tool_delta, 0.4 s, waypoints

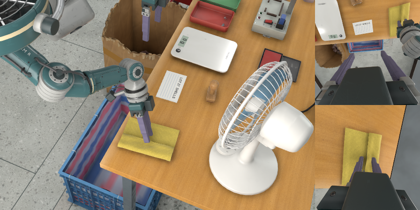R 27 1020 626, 25 89 -38, -25 -32 -91, 24. L 27 789 859, 0 100 0, -38 0 -92, 80. Camera 1853, 4 81 59, 100 -6 0

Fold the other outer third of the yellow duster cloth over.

R513457480523500508500 L500500500
